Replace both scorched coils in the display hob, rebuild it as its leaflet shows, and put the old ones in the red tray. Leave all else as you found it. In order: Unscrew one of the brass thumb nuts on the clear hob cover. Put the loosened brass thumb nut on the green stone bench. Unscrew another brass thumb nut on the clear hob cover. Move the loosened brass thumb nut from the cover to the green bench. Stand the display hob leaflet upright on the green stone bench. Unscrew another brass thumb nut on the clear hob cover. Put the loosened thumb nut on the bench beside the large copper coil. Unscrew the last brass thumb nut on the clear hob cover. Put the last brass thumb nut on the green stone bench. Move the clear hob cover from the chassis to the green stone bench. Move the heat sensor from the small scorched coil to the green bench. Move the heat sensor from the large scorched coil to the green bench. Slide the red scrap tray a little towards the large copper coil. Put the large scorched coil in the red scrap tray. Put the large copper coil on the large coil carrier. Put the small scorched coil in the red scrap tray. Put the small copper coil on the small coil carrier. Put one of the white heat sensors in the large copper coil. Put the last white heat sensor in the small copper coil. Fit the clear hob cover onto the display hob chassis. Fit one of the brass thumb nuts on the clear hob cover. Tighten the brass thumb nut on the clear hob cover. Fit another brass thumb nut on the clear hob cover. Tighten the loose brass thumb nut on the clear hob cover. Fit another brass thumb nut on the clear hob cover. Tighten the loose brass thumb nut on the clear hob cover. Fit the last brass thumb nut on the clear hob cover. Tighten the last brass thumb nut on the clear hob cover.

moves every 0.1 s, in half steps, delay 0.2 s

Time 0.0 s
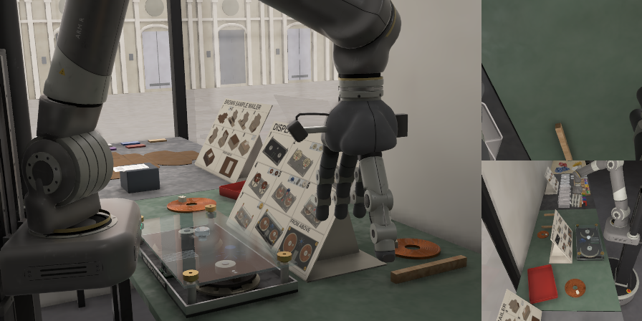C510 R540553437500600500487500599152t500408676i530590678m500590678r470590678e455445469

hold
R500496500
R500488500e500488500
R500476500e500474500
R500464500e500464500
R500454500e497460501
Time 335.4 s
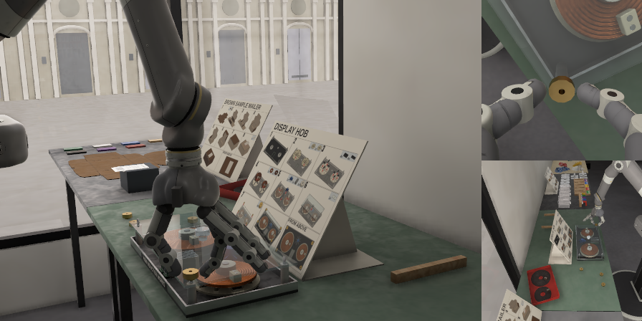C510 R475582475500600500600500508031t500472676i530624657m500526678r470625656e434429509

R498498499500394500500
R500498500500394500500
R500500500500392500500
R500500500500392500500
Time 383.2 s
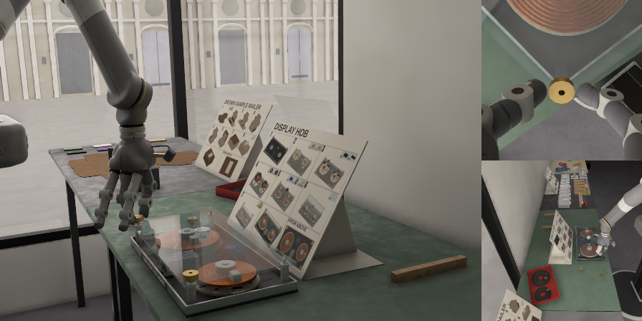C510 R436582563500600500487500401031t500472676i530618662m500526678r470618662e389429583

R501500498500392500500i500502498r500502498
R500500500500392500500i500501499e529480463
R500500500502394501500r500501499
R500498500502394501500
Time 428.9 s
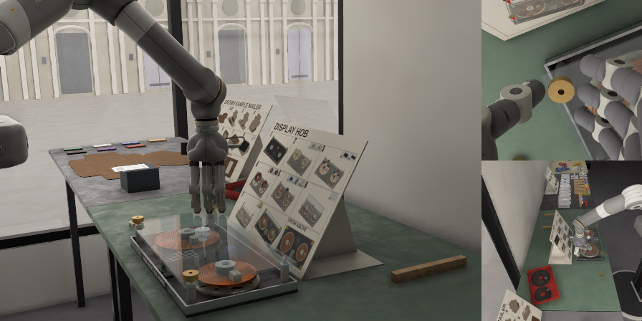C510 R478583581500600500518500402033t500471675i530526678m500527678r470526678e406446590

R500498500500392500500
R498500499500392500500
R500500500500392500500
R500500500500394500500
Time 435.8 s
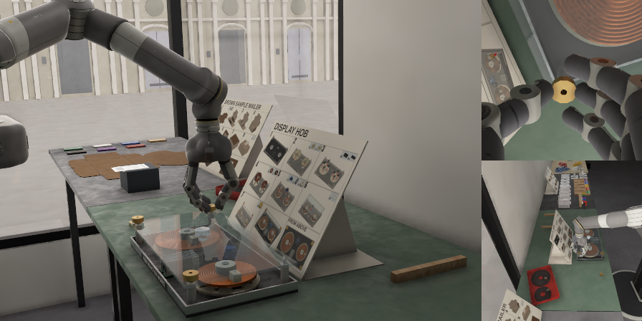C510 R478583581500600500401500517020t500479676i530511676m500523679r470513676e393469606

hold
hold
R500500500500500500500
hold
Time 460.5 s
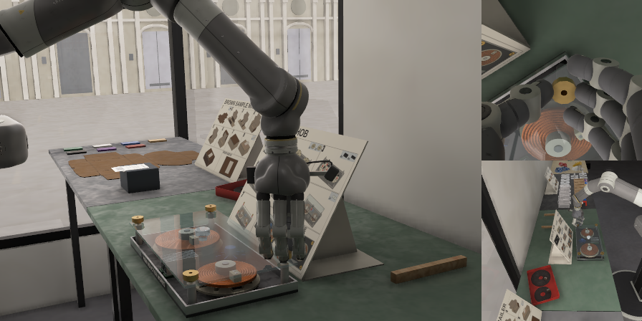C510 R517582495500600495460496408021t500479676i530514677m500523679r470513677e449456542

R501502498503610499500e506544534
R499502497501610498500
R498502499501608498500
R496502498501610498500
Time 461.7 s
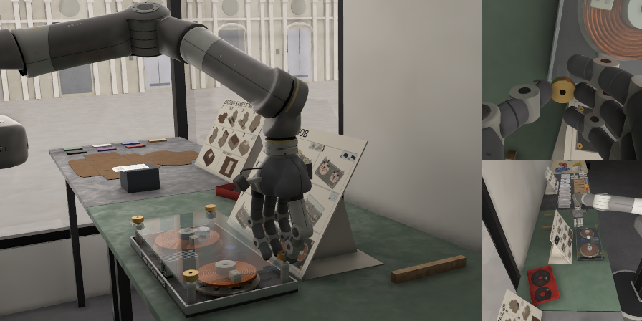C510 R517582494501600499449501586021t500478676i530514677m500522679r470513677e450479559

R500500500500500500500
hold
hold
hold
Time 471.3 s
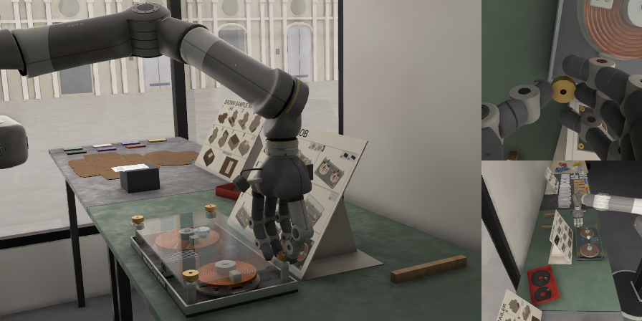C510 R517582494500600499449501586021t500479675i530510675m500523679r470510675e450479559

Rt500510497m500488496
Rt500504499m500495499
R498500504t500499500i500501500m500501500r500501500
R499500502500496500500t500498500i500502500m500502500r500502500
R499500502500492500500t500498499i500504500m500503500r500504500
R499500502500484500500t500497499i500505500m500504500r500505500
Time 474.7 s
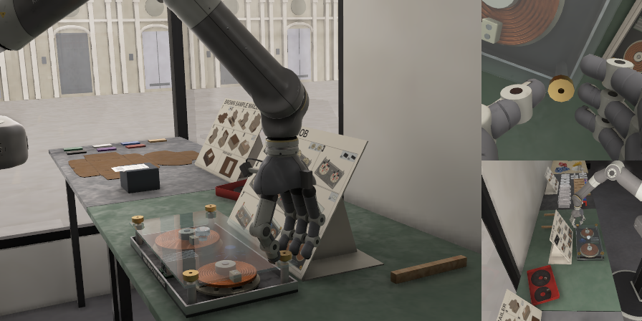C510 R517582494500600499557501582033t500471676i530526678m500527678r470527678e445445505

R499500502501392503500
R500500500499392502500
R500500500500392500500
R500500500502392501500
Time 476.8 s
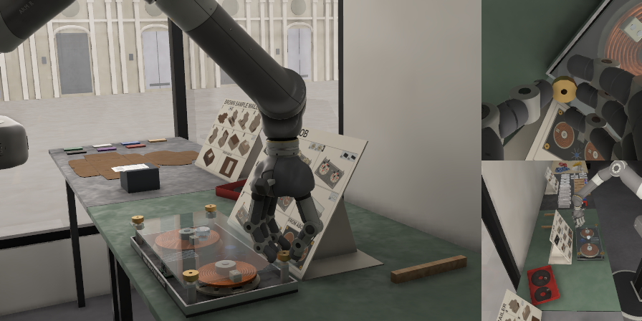C510 R517582493500600499426501567021t500480675i530511675m500524679r470512675e443448490

R496500505500612500500
R497500505500610500500
R499500506501612498500e508494546
R499500506501612498500
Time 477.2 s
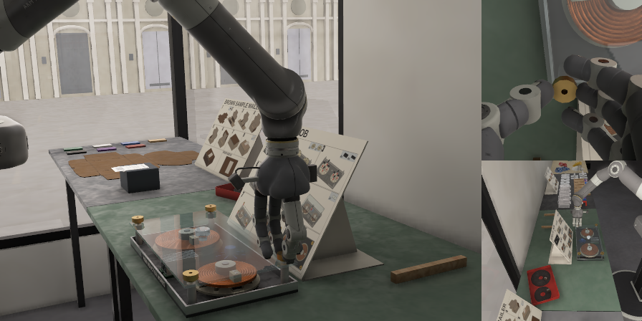C510 R517582493500600499491501600021t500480675i530510675m500524679r470511675e444446498

R500500504500612500500t500517494
R502500505500610500500
R502500505500610500500t500516494
R505500504501610498500t500515494
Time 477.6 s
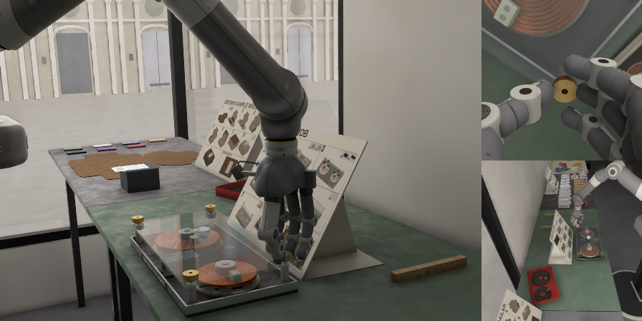C510 R516582493500600499569501572021t500480675i530510675m500524679r470511675e446446507

R505500504499612497500t500514494m500485495r500501500
R505500503498612499500t500514495i500501501m500485496
R505500503500610500500t500513495
R506500501501610498500
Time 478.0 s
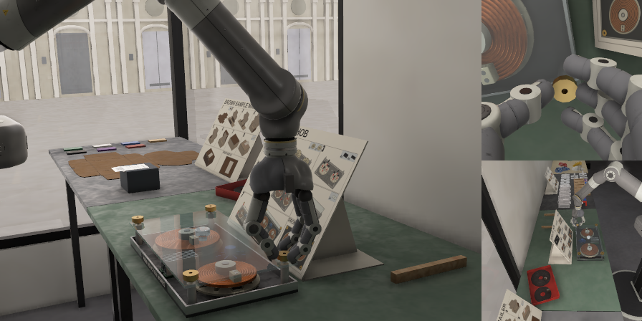C510 R516582494500600499600500496021t500480675i530511675m500524679r470511675e447447517

R504500500499612497500m500486496r500501501
R505502498498612499500t500513495i500501500
R505502498498610499500t500512495
R504500497499610497500
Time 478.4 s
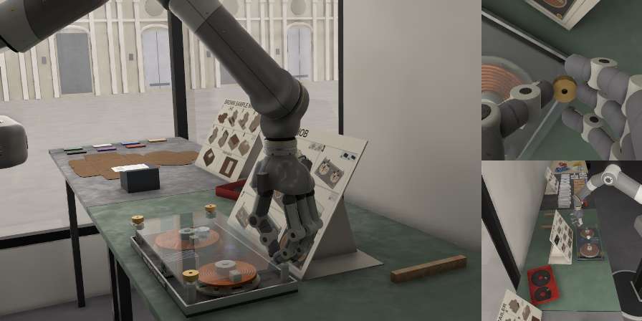C510 R516582494500600500563500422021t500480676i530512676m500524679r470513676e448450526

R502502496499612497500t500512496
R503502495500612500500
R502502496500612500500
R500502496498612499500e505536549
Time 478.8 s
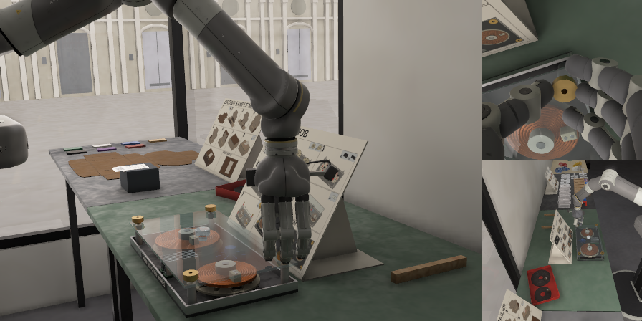C510 R517582495500600500473500404021t500480676i530512676m500524679r470513676e449454536

R498502495498612499500
R498502495500612500500
R497502496500610500500
R497502496500610500500
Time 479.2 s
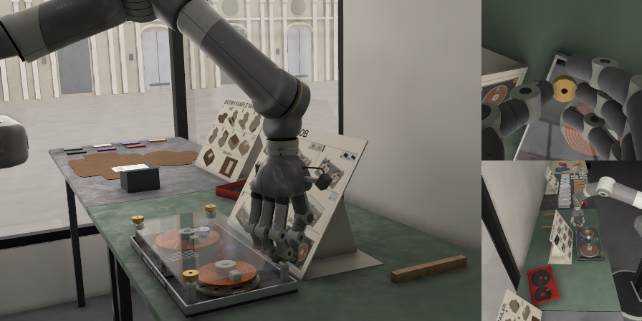C510 R517582494500600500415500448021t500480676i530512676m500524679r470513676e450462546

R497502496500612500500t500511496i500501500m500488496r500501500
R496502498499612502500
R496502498499612502500
R496502500500610500500
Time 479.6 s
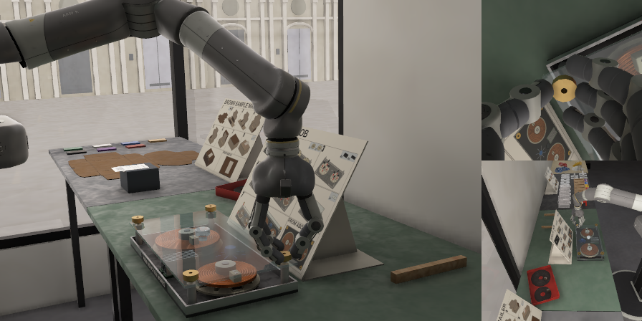C510 R517582494500600500404500529021t500479676i530513676m500524679r470513676e450470553

R496502500500604500500
R496502500500570500500t500513495i500499500m500487496r500499500
R496502503500528500500
hold
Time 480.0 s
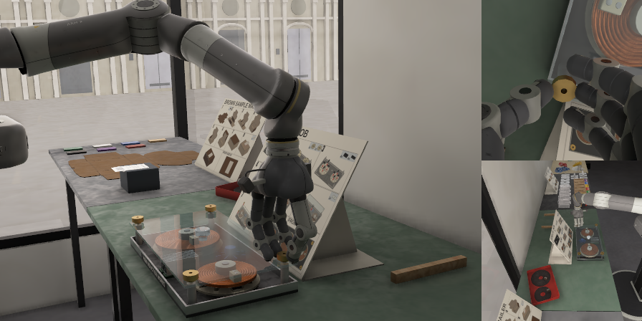C510 R517582494500600499447501585021t500479676i530513676m500524679r470513676e450478558

hold
R500500500500500500500t500512495
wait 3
R500500500
hold
hold
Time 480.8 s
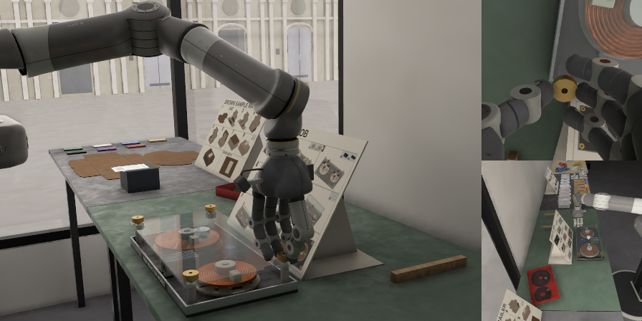C510 R517583493500600499449501586021t500480675i530512676m500524679r470513676e450478558

hold
R498500504t500509497m500488496
R496500505500498500500t500504499m500495499
R496500505500496500500t500499500i500501500m500501500r500501500
R496500503500494500500t500499499i500502500m500502500r500502500
R499500502499484502500t500498499i500504500m500504500r500504500
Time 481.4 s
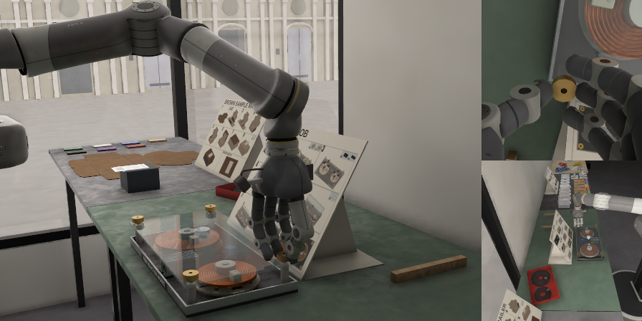C510 R517582494501600499447501585024t500477676i530513676m500525679r470513676e450478558

R499500502501470503500t500498499i500505500m500505500r500505500
R500500500502444501500t500495499i500509501m500503499r500509501
R500500500500420500500t500495500i500509502m500500499r500509502
R498498499500404500500i500507502
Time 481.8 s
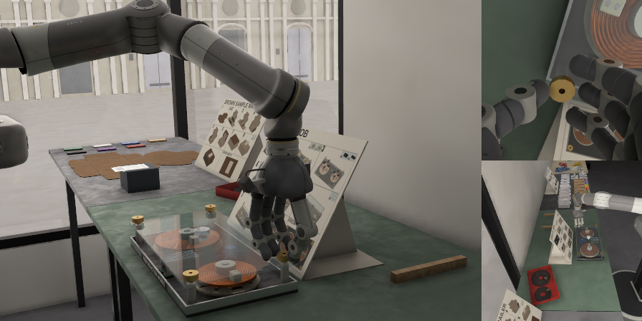C510 R517583494500600500427500569031t500474675i530518676m500529679r470519676e450475556

R500498500500394500500t500499501i500504502m500498500r500504501
R500500500500392500500i500503501
R500500500500392500500
R500498500500392500500r500501500
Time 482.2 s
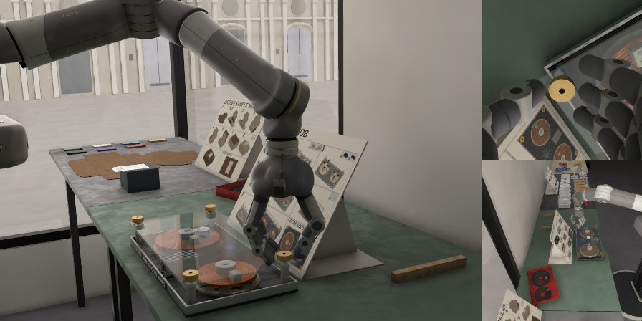C510 R517583494500600500400500497033t500471676i530525678m500527678r470525678e450466550

R500498500500392500500
R500500500500392500500
R500500500499392502500
R500498500499392502500
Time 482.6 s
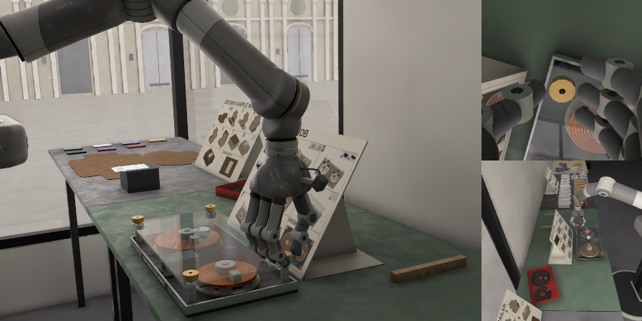C510 R517583494500600500436500424032t500471676i530526678m500527678r470526678e450458542

R500498500500392500500
R498498499502392501500
R498500499502392501500
R500500500500392500500
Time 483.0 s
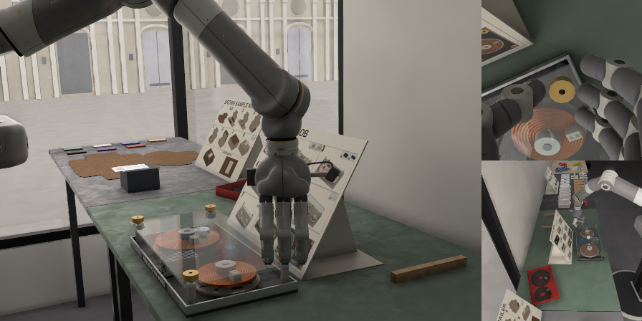C510 R517582494500600499514499401032t500471676i530527678m500526678r470526678e449452532

R500500500500392500500
R500500500499392502500
R500498500500394500500
R500500500502394501500
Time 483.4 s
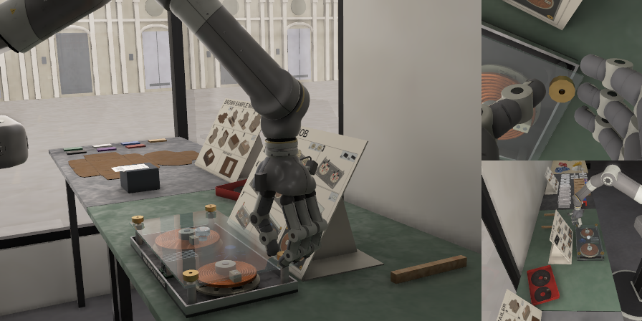C510 R517582494500600499589499454032t500471676i530527678m500526678r470526678e448448522

R498500499499392502500
R500500500500392500500
R499498502502392501500e495496464
R500500500499392502500
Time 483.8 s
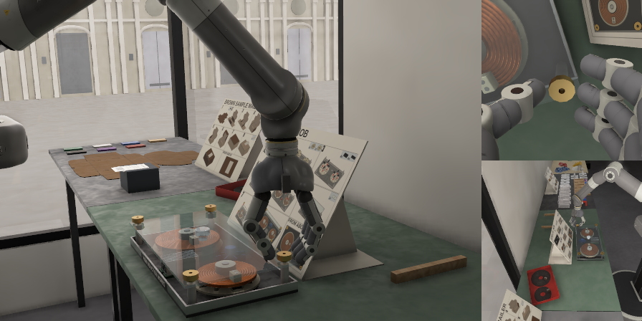C510 R517583494500600499597500525032t500471676i530527678m500526678r470526678e447446512

R500500500499392502500
R500500500500392500500
R501500498500392500500
R500500500500392500500
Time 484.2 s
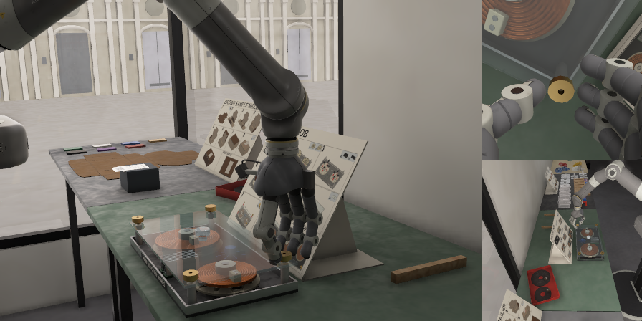C510 R517582494500600499546501589032t500471676i530527678m500526678r470526678e445446504

R500500500501394503500
R500500500499392502500
R500502500500392500500
R500500500502392501500
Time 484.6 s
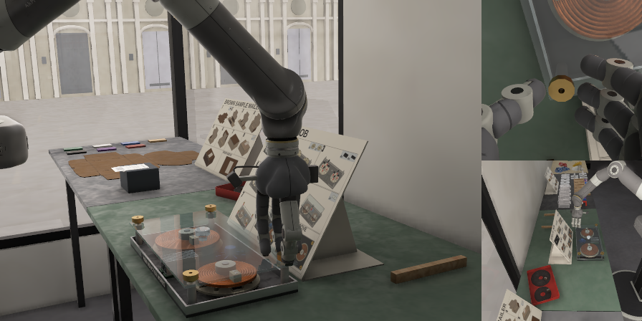C510 R517582494500600499464501593032t500471676i530527678m500526678r470526678e444447496

R500500500500400500500
R500500500500440500500
R499500502500480500500
hold
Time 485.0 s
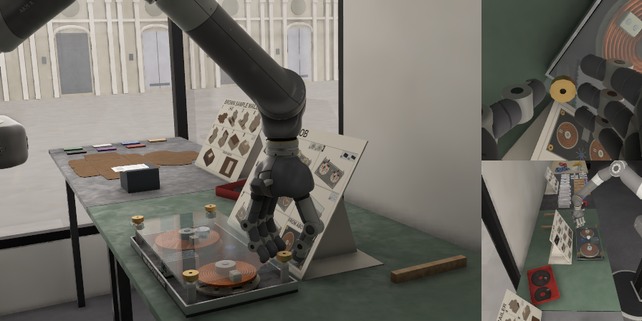C510 R517583494500600499413500550032t500471676i530527678m500526678r470526678e443448489

hold
Rt500505500i500495500m500495500r500496500
Rt500506500
Rt500506500i500494500m500494500r500496500
Rt500506500i500494500m500499500r500496501
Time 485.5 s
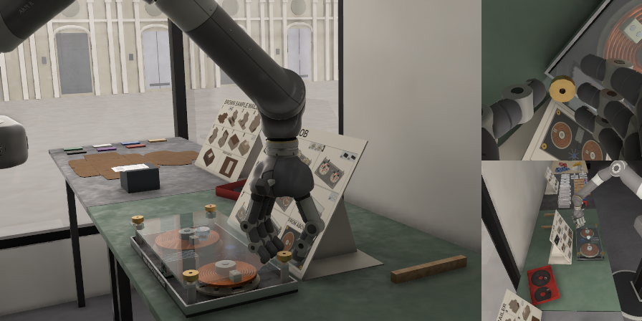C510 R517583494500600499413501549027t500473676i530524678m500524678r470524678e443448489

Rt500501500r500496501
Rt500502499i500499500m500498499r500499500
Rt500508497i500497498m500493498r500498498
Rt500515494i500494497m500490497r500495497
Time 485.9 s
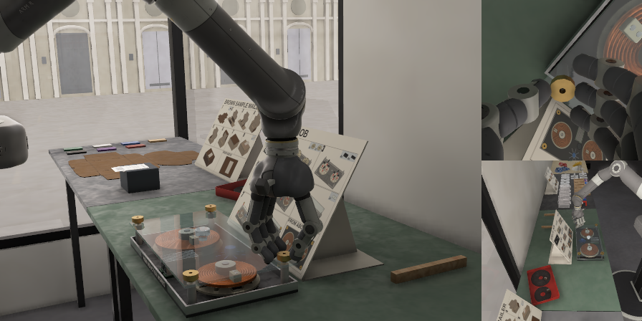C510 R517582494500600499413501549023t500477676i530518678m500523679r470520679e443448489

R498500499500508500500t500520492i500492497m500488496r500492497
R497500501500548500500m500487496
R497500501500590500500i500496499m500486496
R496500503500608500500
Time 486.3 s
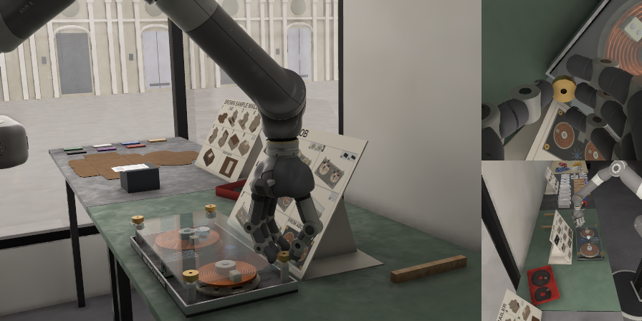C510 R517583494500600499421501562020t500480675i530511675m500523679r470513675e443448490

R496500503500610500500t500515494
R497500505501610498500t500514494i500501500
R497500505501612498500t500513495m500486496r500501501
R499500506500612500500
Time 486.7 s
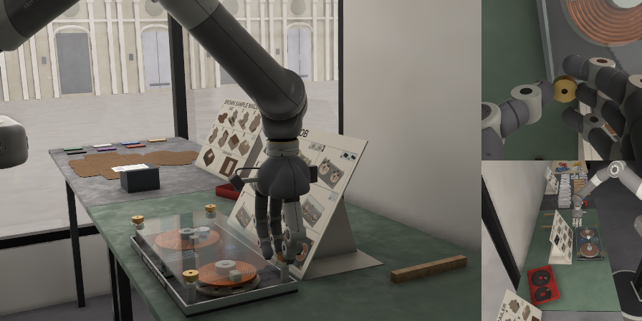C510 R517583493500600499493501600020t500480675i530509675m500524679r470512675e444446498

R500502504500612500500t500512496i500501501m500487496
R502502505500610500500r500501500
R502500505500610500500t500511496
R503502504501612498500i500501500m500488496
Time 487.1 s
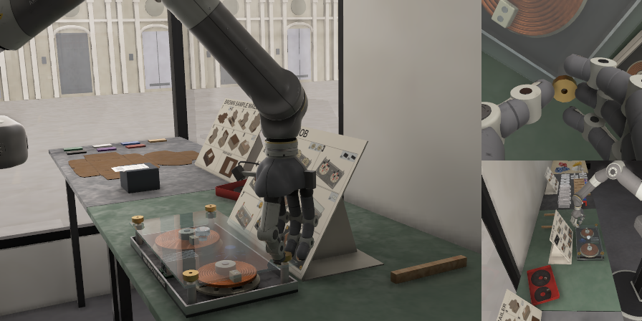C510 R517583493500600499570501571020t500480676i530511676m500523679r470513676e446446506

R503502504501612498500t500511496r500501500
R503500504500610500500m500489497
R504502502498612499500
R504502502498612499500e507514555
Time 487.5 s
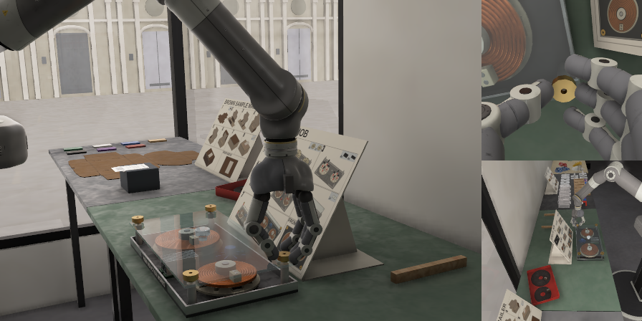C510 R516583494500600500600500494020t500480676i530512676m500523679r470514676e447447516

R504500500499610497500
R504502500501610498500
R504502497500612500500
R504502497498612499500m500488496
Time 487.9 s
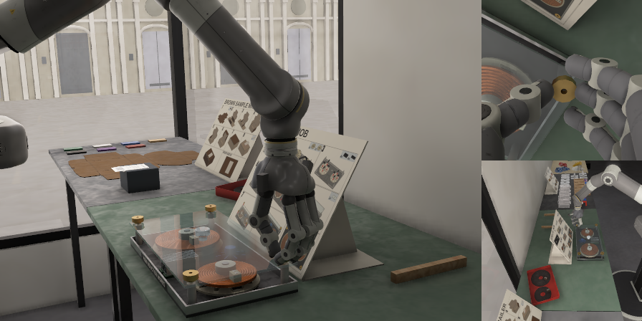C510 R516583494500600500553500415020t500480676i530512676m500523679r470514676e448450526

R504502497498612499500
R502502496498610499500
R502502496498610499500
R500502496498612499500
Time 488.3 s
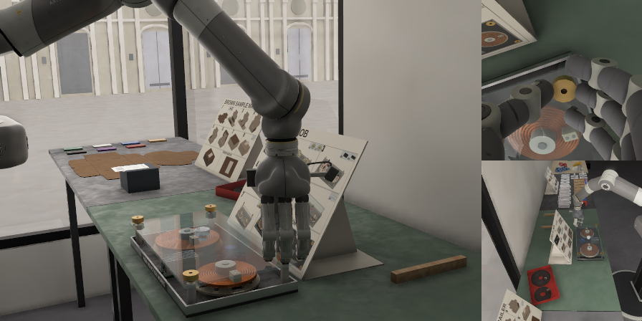C510 R517583495500600500481500402020t500480676i530512676m500523679r470514676e449455536

R500502496500612500500
R498502495500612500500
R497502496498612499500
R497502496498612499500
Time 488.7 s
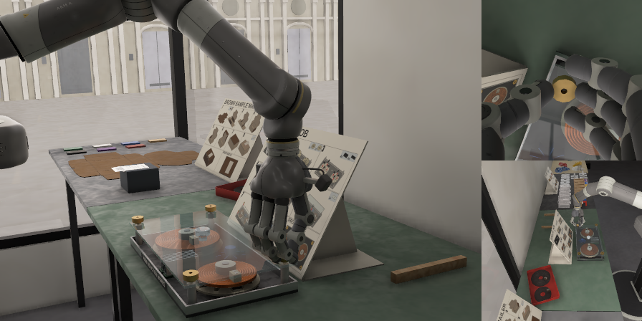C510 R517583494500600500414500450020t500480676i530512676m500523679r470514676e450462545

R496502498500612500500
R496502498500612500500
R496502498500610500500
R496502500500608500500
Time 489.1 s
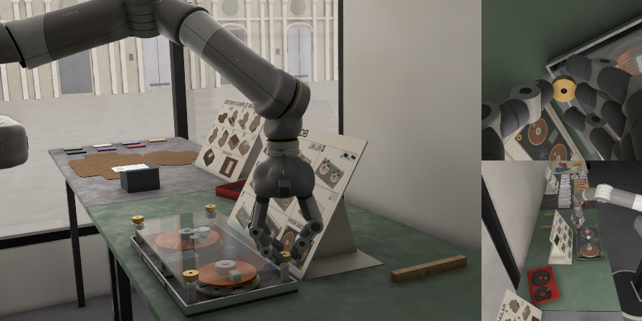C510 R517583494500600500405500532020t500480676i530512676m500523679r470514676e450470553

R496502500500604500500
R497502501500568500500
R494502499t500513495i500499500m500487496r500499500
hold
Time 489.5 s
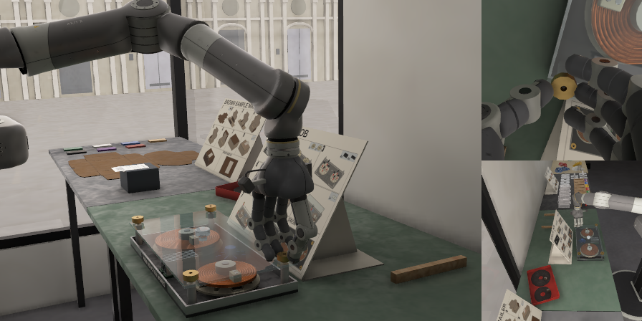C510 R518583494501600499447501585020t500479676i530512676m500523678r470514676e450478558

hold
R500498500500500500500
hold
hold
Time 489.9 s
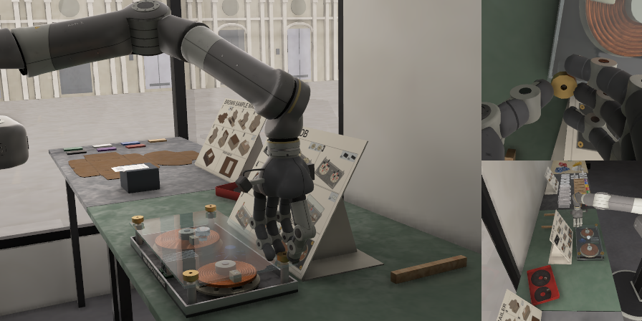C510 R518583494501600499447501585019t500480676i530511676m500523678r470513676e450478558

R496500500m500487496
R500500500500500500500
hold
hold
hold
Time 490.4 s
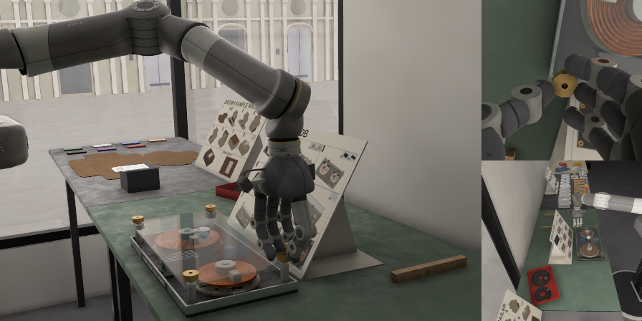C510 R519583494501600499447501585019t500481675i530511676m500523678r470513676e450478557

hold
Rt500506498m500493498
Rt500501500m500499500
Rt500498500i500502500m500501500r500502500
Rt500497500i500503500m500503500r500503500
Rt500496499i500505500m500504499r500505500
Rt500492500i500512501m500507500r500509501
Rt500485500i500519502m500513500r500517502
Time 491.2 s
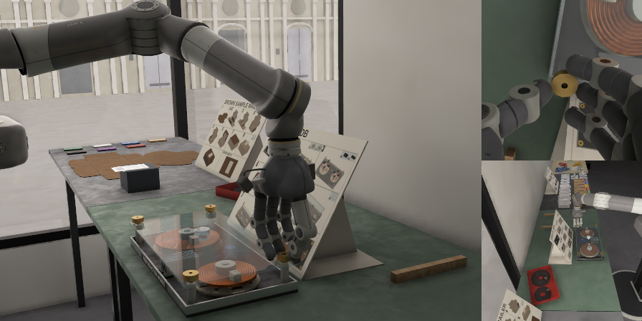C510 R519583494501600499447501585025t500477676i530514676m500526678r470516676e450478557

Ri500517502m500509500r500516502
Ri500511501m500504499
hold
Ri500503500m500499500r500502500
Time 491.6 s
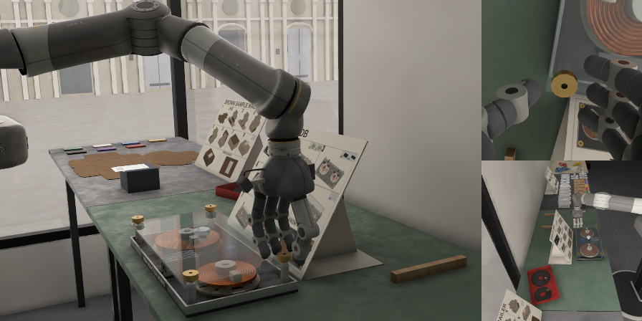C510 R518583494501600499447501585049t500464676i530532678m500536678r470533678e450478557

hold
R496492500499502502500r500501500
R492476498501504503500
R491456500
R492434498500498500500
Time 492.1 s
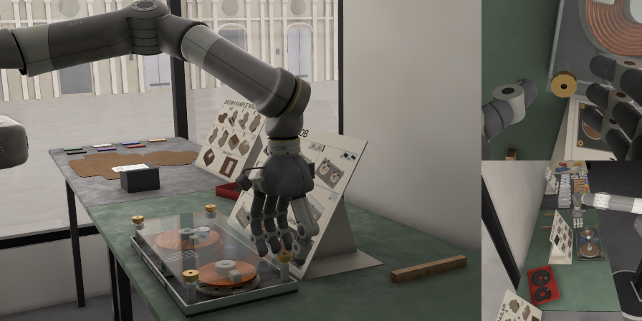C510 R518580494500600499449501586049t500463676i530535678m500535678r470535678e450476558

R483418503500486500500
R466406506500472500500
R446406509499456502500
R428416511501442503500
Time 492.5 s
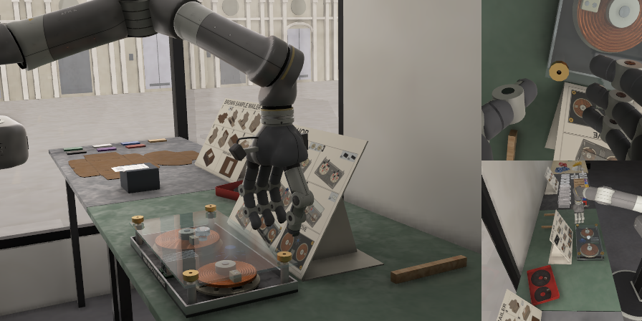C510 R512560495501600499436501577049t500463676i530535678m500535678r470535678e444463560

R425432512501438503500
R433444510499444502500
R449458508499458502500
R463472507501470503500
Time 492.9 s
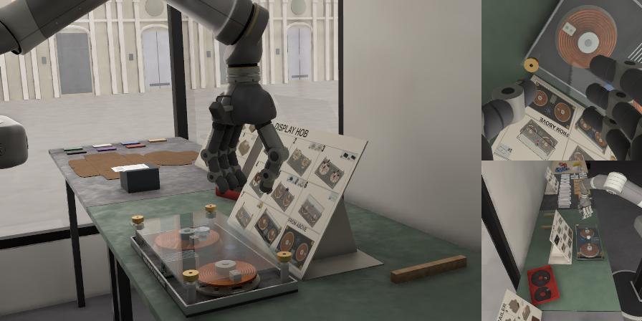C510 R497546497502600500410502543049t500463676i530535678m500535678r470535678e431442561

R479484503501482503500
R493494501
hold
hold
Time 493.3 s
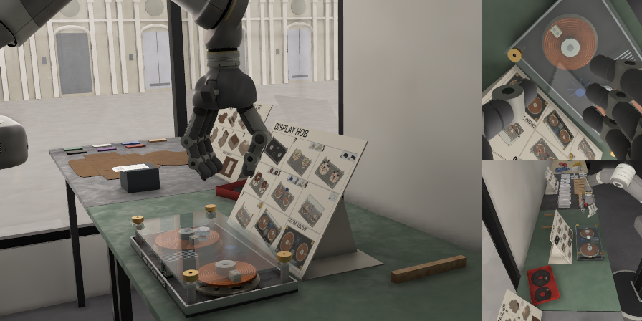C510 R493543498501600500406501533049t500463676i530535678m500535678r470535678e426435560

hold
hold
hold
hold
